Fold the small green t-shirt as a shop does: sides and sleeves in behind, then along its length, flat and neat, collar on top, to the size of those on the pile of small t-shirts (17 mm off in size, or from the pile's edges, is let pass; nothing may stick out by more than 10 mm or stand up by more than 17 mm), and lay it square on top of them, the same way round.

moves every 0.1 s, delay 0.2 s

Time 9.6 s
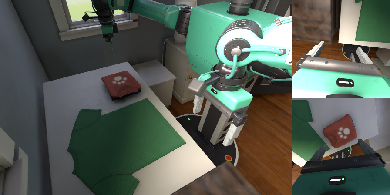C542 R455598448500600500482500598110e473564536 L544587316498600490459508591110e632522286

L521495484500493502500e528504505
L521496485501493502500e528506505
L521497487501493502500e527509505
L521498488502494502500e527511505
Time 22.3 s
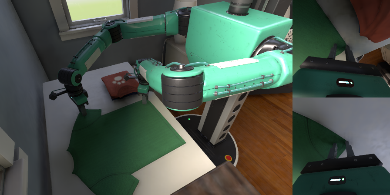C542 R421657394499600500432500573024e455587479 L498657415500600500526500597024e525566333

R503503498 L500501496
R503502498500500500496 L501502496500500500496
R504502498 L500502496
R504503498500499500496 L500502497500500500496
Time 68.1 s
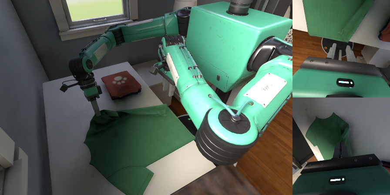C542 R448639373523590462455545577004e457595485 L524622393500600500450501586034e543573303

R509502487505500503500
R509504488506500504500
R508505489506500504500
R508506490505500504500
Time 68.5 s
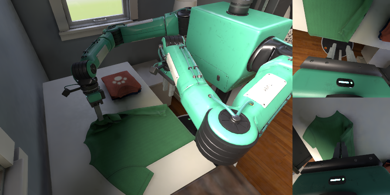C542 R452641367518594470453535581004e456592475 L524622393500600500450501586034e543573303

R508507490505500503500
R507508491505500503500
R506508492504500503500
R505508493504500502500
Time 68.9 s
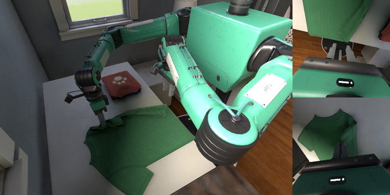C542 R455644363513597477451526583004e456591467 L524622393500600500450501586034e543573303

R506508494503500502500
R505507495502500502500
R504507496502500501500
R504506496
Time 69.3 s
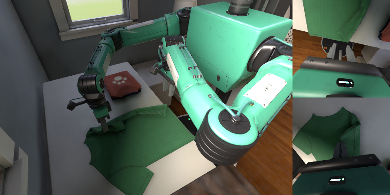C542 R457647360511598482451521585004e457592462 L524622393500600500450501586034e543573303

R503505497501500501500
R503504498
hold
hold
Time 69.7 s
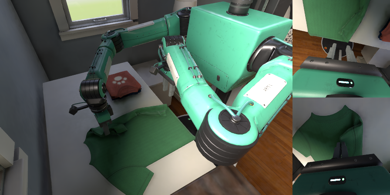C542 R458651358509598485451518585004e458593459 L524622393500600500450500586034e543573303

R501499500
hold
L501500500
L501504500
L500510499500499500500
L500515498500497500500
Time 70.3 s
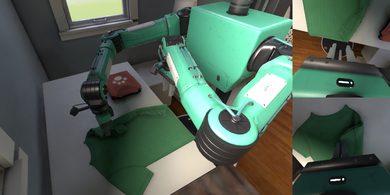C542 R459651358509598485451518585004e458593459 L524622393500600500450500586034e543574303

L500518498500496500500
L500521498500496501500
L499523498500496501503
L500524498500497500500
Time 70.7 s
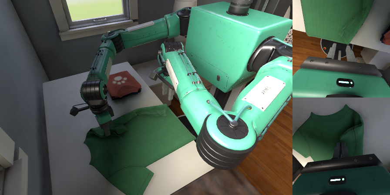C542 R459651358509598485451518585004e458593459 L524629392500600500447501585034e544577302

L500523498500496500500
L500521498500496500500
L499519498500497501500
L499516498500498501500
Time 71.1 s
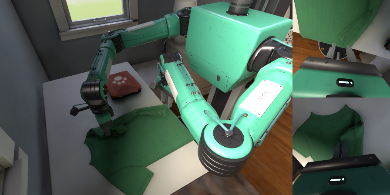C542 R459651358509598485451518585004e458593459 L523641391500600499441500581037e546586301

L500512499500498500500
L501506500
hold
hold
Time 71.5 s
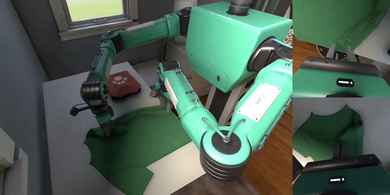C542 R459651358509598485451518585004e458593459 L522647390500600500439500579037e546589301

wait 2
L500502500
L500506500
L500509500
L499510500
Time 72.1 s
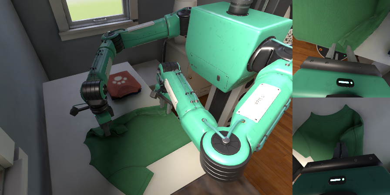C542 R459651358509598485451518585004e458593459 L522648390500600500439500579037e547590301

L499510500501499500500
L499510500
L500509500
L500506500
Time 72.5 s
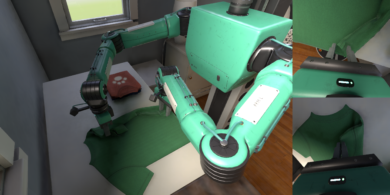C542 R459651358509598485451518585004e458593459 L522652390500600500438500579037e547592301

L500503500
hold
hold
L501499500500500500490
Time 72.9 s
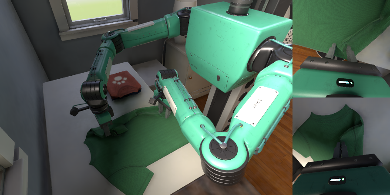C542 R459651358509598485451518585004e458593459 L521655389500600500438500578037e548594301

hold
L501500500500500500497
hold
L500499501500500501492
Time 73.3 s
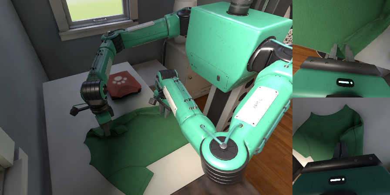C542 R459651358509598485451518585004e458593459 L521655389500600500438500578024e548594301

L500499501
hold
hold
L501499500500500500492
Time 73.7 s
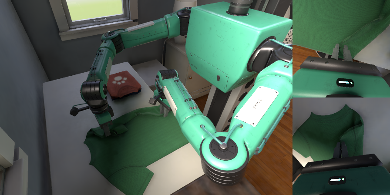C542 R459651358509598485451518585004e458593459 L521655390499600500438499578016e548594301

L501499500500500500492
L501499500500500500495
hold
hold
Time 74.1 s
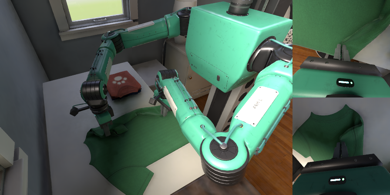C542 R459651358509598485451518585004e458593459 L521655389499600501438499578002e548594301

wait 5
L501498502499501499500
L502496503498501498500
L501494504497500498500
L501492504497501499500
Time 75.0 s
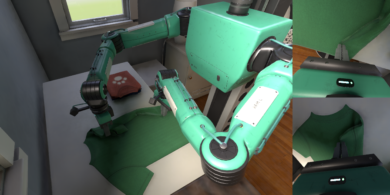C542 R459651358509598485451518585004e458593459 L521655390501600500439501579002e547594302

L501491505497501499500
L501491506497501498500
L501490507497501498500e489490510
L501490507497501498500
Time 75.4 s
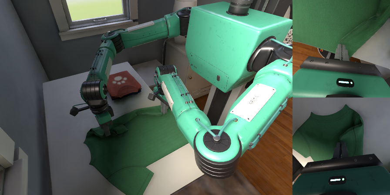C542 R459651358509598485451518585004e458593459 L522652392503600495439506579002e542591306

L501490508496501498500
L501490509496502497500
L500490511496502497500
L500491513495501497500
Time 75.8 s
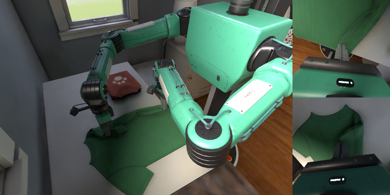C542 R459651358509598485451518585004e458593459 L522648395506599490441512580002e537587311

L500493513495501497500
L500494514495502497500
L499495514495502497500e485486524
L499496515494502496500e484477525
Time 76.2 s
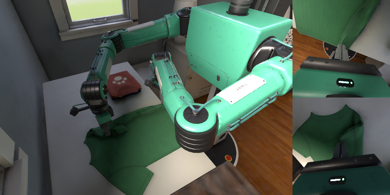C542 R458651358509598485451518585004e458593459 L521644400511598483443520580002e531585320

L499498515495502496500e486483526
Re500498498 L499500514495502496500e489495524
L499501513495502496500e490499524
L499502513495502497500e491493524
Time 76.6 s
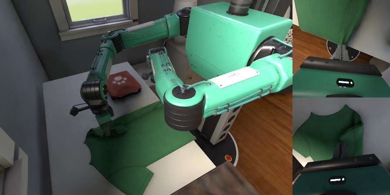C542 R459651358509598485451518585004e458593459 L520643407515595474447530580002e525578332

L498503512495502497500e491490523
L498504511496501497500e493490521
L498506509496501497500
L498504508497501498500
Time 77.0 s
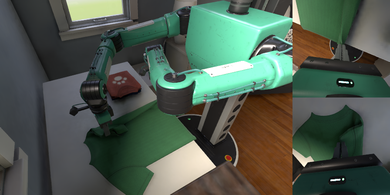C542 R458651358509598484451518585004e458592459 L519644412519593467451538578002e521575340

L499505507497501498500
L498504506497501498500
L499504505498501498500
L499503503498501499500
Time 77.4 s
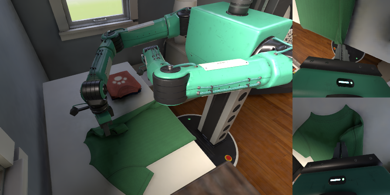C542 R458651358509598485451518585004e458592459 L518647416523589461454545577002e519576349

L500501502
L501499501500500500500
hold
hold
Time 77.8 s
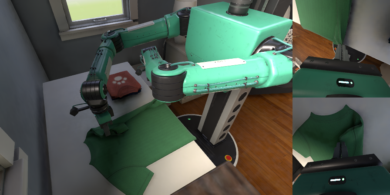C542 R458651358509598485451518585004e458592459 L517648418524588459456547576002e519576351

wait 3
L502500499
R501499499501500501500 L503499497501500500500
L504497496502500501500
R502499498502500501500 L504496495503500502500
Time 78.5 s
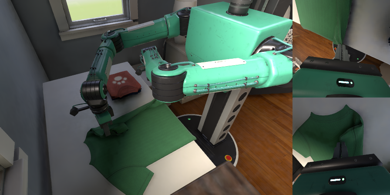C542 R458651358509598485451518585004e458592458 L518648417524588460456547576002e519577350

L505496495504500502500
R502499498502500501500 L506496494504500503500
R502499498502500501500 L506496494505500503500
R502499497502500501500 L507496493506500503500
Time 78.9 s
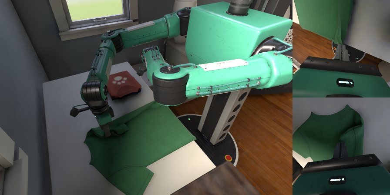C542 R459651357508599487450515585004e458592457 L519647415521591464454542579002e520576345

R502499497502500502500 L507497492506500504500
R503499497502500502500 L507498492507500504500
R503499498502500502500 L508499492508500504500
R502499497502500501500 L508501491509500505500
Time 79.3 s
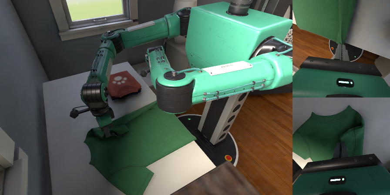C542 R459651356506599490450512586004e459591454 L521646412516595472452532582002e523575336

R502499497502500501500 L508502491509500505500
R502499497502500502500 L508503491509499505500
R502500498502500502500 L508504492509499506500
R503500498502500501500 L508505492509500506500
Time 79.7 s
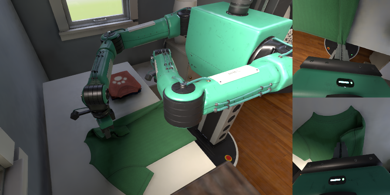C542 R460651355504600493450508586004e459590451 L524647408509598485451517585002e528577324

R503500498502500501500 L507506492509500505500
R502500497502500501500 L506506493508500504500
R502501498502500501500 L505506494508500504500e516505479
R502501499502500501500 L505506495507500505500e516506479
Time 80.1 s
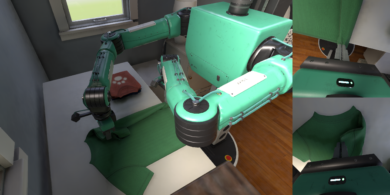C542 R460652354502600496450505586004e460590448 L527649405501600499449502586002e535581313

R502500499502500501500 L505505495507500504500
R502500498 L505505496506500503500
R501500498501500501500 L504505497505500503500
L503504498504500503500
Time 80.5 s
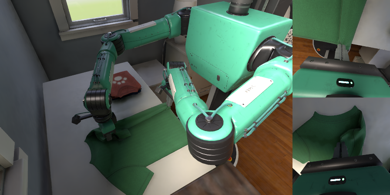C542 R461652353501600499450502586004e461589446 L529652402496600508450491586002e540583307

R501499500501500501500 L502503498503500502500
hold
hold
L501499501
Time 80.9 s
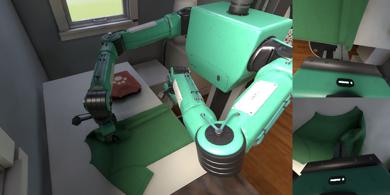C542 R461652352500600500450500587004e461589445 L530654401492599514450483585002e544586302

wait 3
R500500501
hold
hold
R501499501
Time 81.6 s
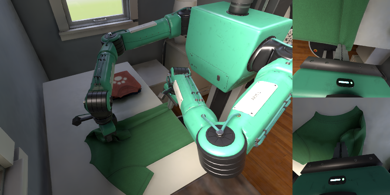C542 R461653352500600501450500586004e461589445 L530654401492599515450483585002e545586302

hold
hold
R501499501500500500514 L501500501500500500514
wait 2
L501499500
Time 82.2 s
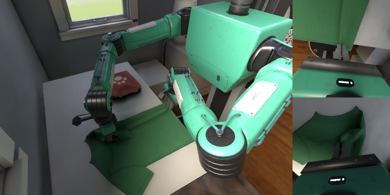C542 R461653352500600501450500586016e461589445 L530654401492599515450483585014e545586302

R500498500
R500496500 L500497500
R501494501 L500496500
R501492501 L501494500
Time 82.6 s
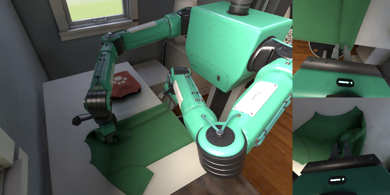C542 R461652352500600501450500586018e461589445 L530654401492599515450483585016e545586302

R500487501 L502491500
R500481502 L502486499
R499476504 L502483498
R498474506e497486504 L502481497
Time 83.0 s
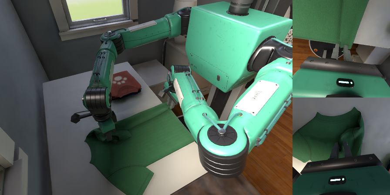C542 R461648353500600501450500586018e461588445 L530651401492599515450483585016e545585302

R497473508e496483507 L504481495
R495472510e496485509 L505480494
R494473511 L505481493
R495475511 L505482492
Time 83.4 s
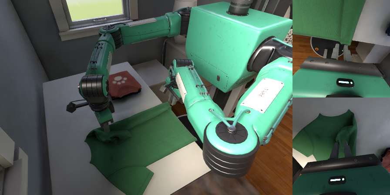C542 R459636356500600500450500587018e459580449 L531641398492599515450483585016e547578299

R495479511 L506485493
R495483509 L505488494e508490492
R497488507e499496502 L503492496e506491495
Re499498501 L502496498
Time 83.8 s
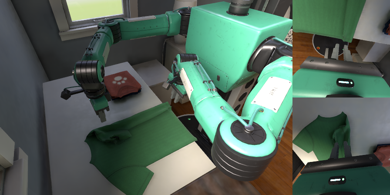C542 R456627360500600500450500587018e458577452 L533635395492599515450483585016e549575296

hold
hold
hold
R505501497
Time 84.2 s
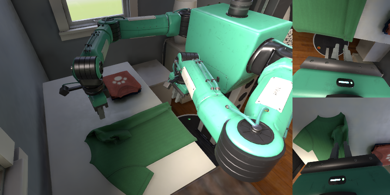C542 R456625361500600500450500587018e457575454 L534634394492599515450483585016e551573295

R510503494500500500503
R513505491
R514507490500499500505
R514510490
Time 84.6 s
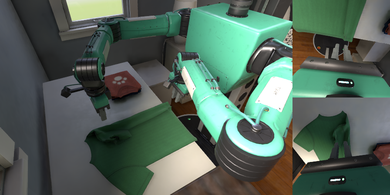C542 R458626359500600501450500587021e457575452 L534634394492599515450483585016e551573295

R513512491
R512514492
R511516493499500500503
R509518494
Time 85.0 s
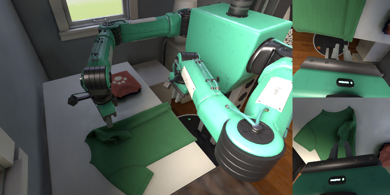C542 R464632354500600501449500586023e459579447 L534634394492599515450483585016e551573295

R508519496
R506519497
R504518498e502507496
R502512500
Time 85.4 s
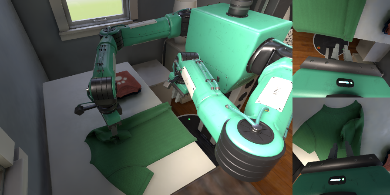C542 R467641352500600500449500586026e460584444 L534634394492599515450483585016e551573295

hold
hold
hold
R500501500
R500504500
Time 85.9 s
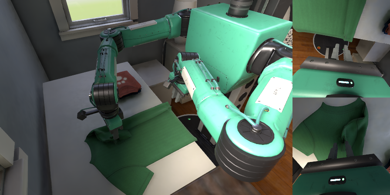C542 R468644352500600500449500586026e460584444 L534634394492599515450483585016e551573295

R500507499500501501500
R500509499
R501510499e502502498
R500511499
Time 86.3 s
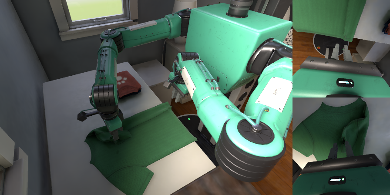C542 R468646351500600500450500586026e461586444 L534634394492599515450483585016e551573295

R500511500
R501512501
R501508500
R501506500500500500493
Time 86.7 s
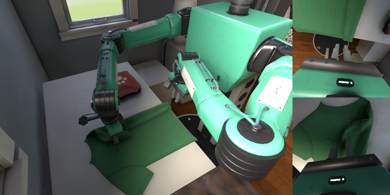C542 R467652351500600500450500587026e461588443 L534634394492599515450483585016e551572295

R499503502
R498501505500500500491
R498499505
R499499505500500500494
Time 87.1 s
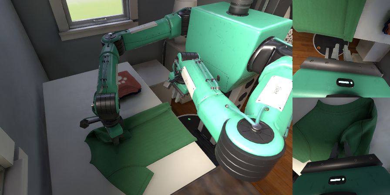C542 R467654351500600500450500587011e461589444 L534634394492599515450483585016e551572295

R499499504500500500494
R499499503
hold
hold
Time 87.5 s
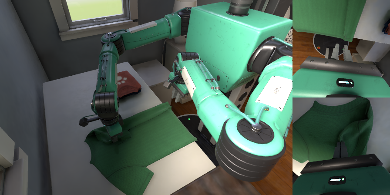C542 R466654353500600500450500587002e461589445 L534634394492599515450483585016e551572295

hold
R500498500500501500500
R500497500500502500500
R500496500500503500500
R500494500501503500500
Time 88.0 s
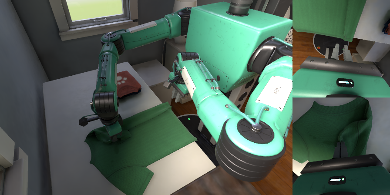C542 R466654353500600500450500587002e461589445 L534634394492599515450483585016e551572295

R500493499501504500500
R501493499501505500500
R501493498502506500500
R500493497502507500500
